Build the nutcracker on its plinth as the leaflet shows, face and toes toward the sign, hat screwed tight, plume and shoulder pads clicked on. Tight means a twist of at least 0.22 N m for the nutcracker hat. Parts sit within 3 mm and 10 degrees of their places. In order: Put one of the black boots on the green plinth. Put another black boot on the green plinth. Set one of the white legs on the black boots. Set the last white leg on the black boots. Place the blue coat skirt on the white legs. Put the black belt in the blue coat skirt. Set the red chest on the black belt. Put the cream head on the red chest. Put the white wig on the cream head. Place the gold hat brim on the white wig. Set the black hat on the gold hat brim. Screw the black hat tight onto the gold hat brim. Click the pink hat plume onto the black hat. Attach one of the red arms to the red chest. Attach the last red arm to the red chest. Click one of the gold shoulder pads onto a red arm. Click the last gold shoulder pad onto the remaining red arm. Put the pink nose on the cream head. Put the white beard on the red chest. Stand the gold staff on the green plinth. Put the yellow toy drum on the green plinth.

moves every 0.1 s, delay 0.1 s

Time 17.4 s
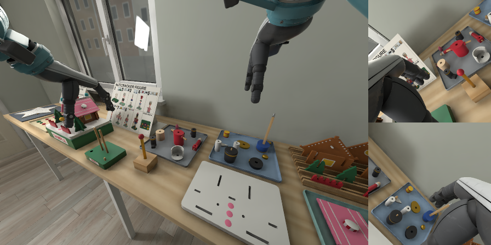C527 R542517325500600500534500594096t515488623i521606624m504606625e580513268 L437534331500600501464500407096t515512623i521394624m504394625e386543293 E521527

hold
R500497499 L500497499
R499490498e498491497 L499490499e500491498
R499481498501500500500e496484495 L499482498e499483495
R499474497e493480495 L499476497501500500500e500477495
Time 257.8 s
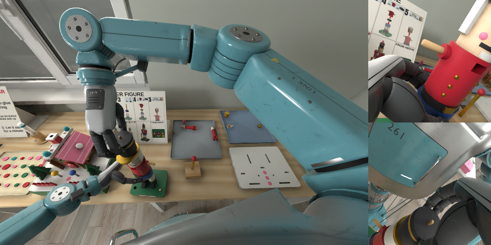C548 R461567294500600500502500400045t510515624i525575625m507576625e528525317 L461619296594534501500501400048t514487625i524424626m506424626e381581212 E484548

Rt512519497i497490498m499489497
Rt513517498i497491499m499490498
Rt513516498
R500500500500503500500t513518498
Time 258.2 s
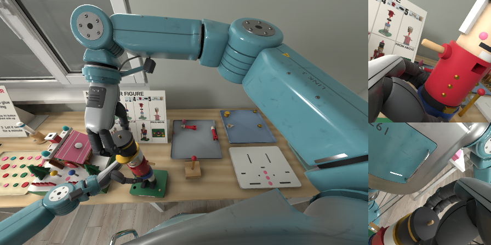C548 R462566294500600500485500401046t510515624i525576625m507576625e532524318 L461618295594534500500501400048t514487625i524424626m506424626e380581212 E484548

R500500500500507500500t512520497i498489498m499490497
R500500500500512500500t512522496i498488498m499489497
R501499501500514500500t511523496i497487497
R501500500500513500500t505523496i498484497m500494499
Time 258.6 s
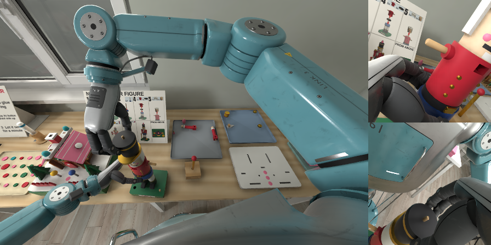C548 R461566294500600500477500403043t517516624i524577626m506571624e534523319 L461618295594534500500501400048t514487625i524424626m506424626e380581213 E484548

R500500500500508500500t505521496m500495499
hold
Rt505518497i498486498m500498500
Rt505517497i497487498m500499500 Lt503477496
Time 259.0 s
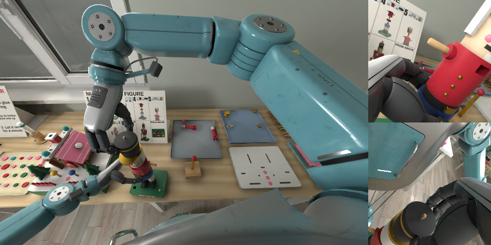C548 R461566294500600501466501406041t517517624i525577626m506569624e537523319 L461618295594534501500502400048t514487625i525424626m506424626e380581212 E484548

Rt504512499i498490499
R502500500t501504500i499496500m500499500
R503500499499499500500t500499500i501500500m500500499
R503501498499486500500t500499500i500501500m500501500e491501497
R502501498499472500500t501499500i500502500m500502500
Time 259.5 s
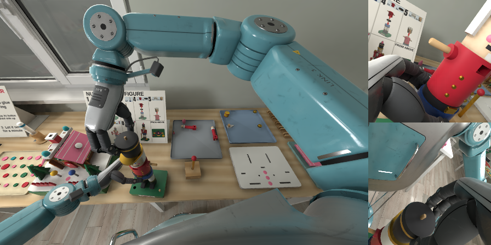C548 R462566294500600500469500405044t516515625i525578626m506570624e537523320 L461618295594534501500502400048t514487625i525424626m506424626e380581212 E484548

R499500499499466500500t501498500i500503500m500503500
R498500500500467500500t501495500i500505500m500508500 Lt502475496i498512498
R499500500500479500500t499489499i500509499m501517500
Rt499484499i499512499m501522500
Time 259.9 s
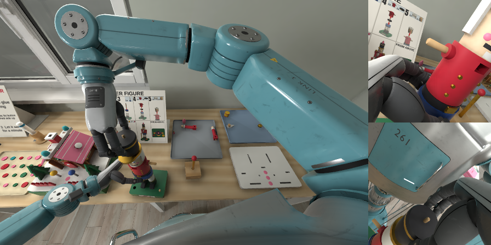C548 R462565293500600499515499401054t517511625i525582626m506576625e526525315 L461618295594534501501502400048t515487625i524425626m506424626e380580212 E484548

Rt499490500i499508500m501514501
Rt499497500m500505500 Lm500512496
Ri500501500
Rt500504500i500498500m500497500
R499500501501499500500t500506500i500496499m500495500
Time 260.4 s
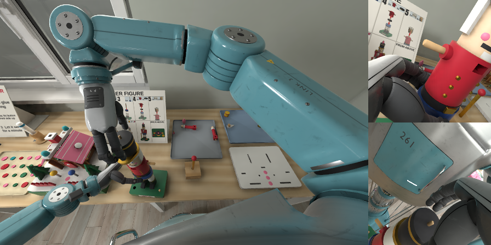C548 R462565293500600499517499401077t515500624i524592626m506593625e524526315 L461618295594534501501502400048t514487625i524425626m506424625e380581212 E484548

R498499501t500508500i500494500m500492500
R498499501501500500500t500512500i500490500m500488500
Rt500512500i500487500m500488500
Rt500512500i500488500m500489500
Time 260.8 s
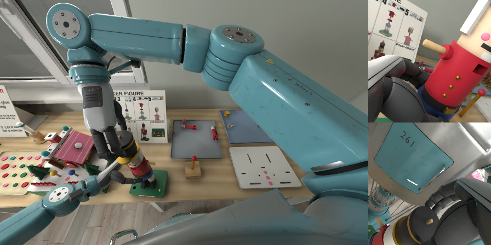C548 R462565294500600500518500402061t515508624i524586625m506585625e523525314 L461618295594534501501502400048t514487625i524425626m506424625e380581212 E484548

Rt500503500i500499500m500499500
Rt501515498i499495499m500495498
Rt502528494i499489498m500489497
Rt503532491i498484497m499485495
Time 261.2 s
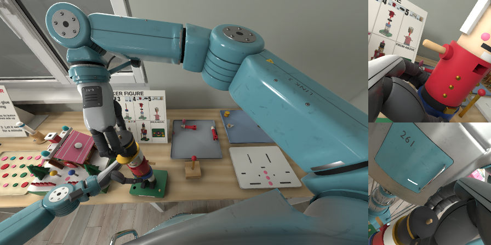C548 R462565294500600500518500402048t515515624i524579625m506578625e523525314 L461618295594534501501501400048t514487625i524425626m506424625e380581212 E484548

Rt503533491i498481497m499482496
Rt503533491m499482495
R500500500500501500500
R500500500500510500500t503532492i499483497m500484496e511495504
R500500500500520500500t502529492i499484497m500486496
R501500501500524500500t503525494i499486498
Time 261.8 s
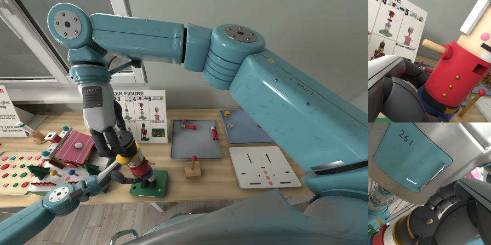C548 R462565294500600500512500401042t514519624i524577625m505575625e525525315 L461618295594534501501502400045t514485624i524426626m506425625e380581212 E484548

R500500501500524500500t506521495i498488498m500488497 Lt502480497i499510498m500511497
R500500501500523501500t509518497i497490499m500489498 Lt502481497i499509498m500510497
R500500501500520501500t511516498i497491499m500490498e520494506 Lt502481497
R500499501500512500500t513515498m500491498
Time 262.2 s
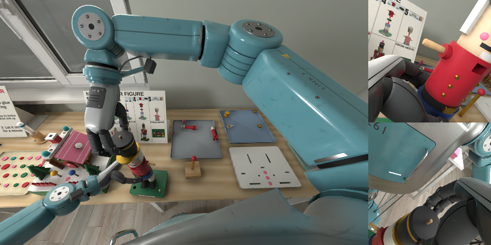C548 R462566294500600500479500402044t508518624i526577626m506576625e534524319 L461619296594534500500501400048t514487624i524424626m507424625e380581212 E484548

R500500500t508513498i498491498m500497499 Lt502478496i499511498m499511497
Rm500499500 Lt502474496i499512498m499513497
Ri498489498
Rt504510499i499491499 Lt502473495
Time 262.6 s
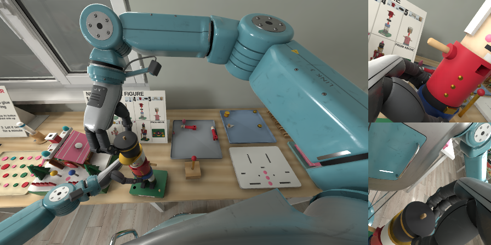C548 R461566294500600501469501405041t515519624i524578625m506572625e536522319 L461618295594534501500502400048t514487624i524425626m507424625e380581212 E484548

R502500500t501503500i500497500 Lt502474495
R503500500t500499500i500501500m500500499
R501498500t500499500i500501500m500501500 Lt502475496
R498494500500501500500t501498500i500502500m500502500
R498488500t501498500i500502500m500503500
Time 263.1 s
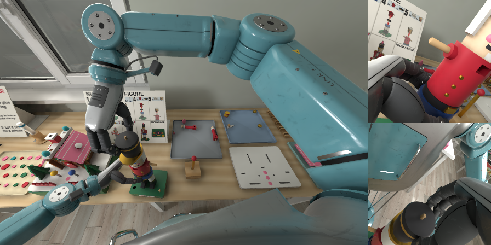C548 R462565294500600501469500405044t514517624i524580626m506572624e537522319 L461618295594534501500502400048t514487624i524425626m507424625e380581212 E484548

R499482500t501495500i500506500m500508500 Lt502476496i498511498m500512497
R500478500t501489500i499510500m500516500
R500477500t501486500i499512500m500517501e499488496 Lt502477496
R500485500t500490500i500507500e499491497
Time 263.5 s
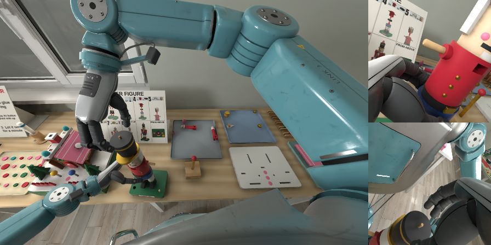C548 R462558294500600501468500405057t515511624i524586626m506581625e536519318 L461619295594534501501501400048t514487625i524425626m507424625e380581212 E484548

R500494500t500495500i500502500m500505500e500495498 Lt502480497i499509498m499509498
Rm500501500 Lt502481497
Lm499509498
Lt501485498i500507499m500507498
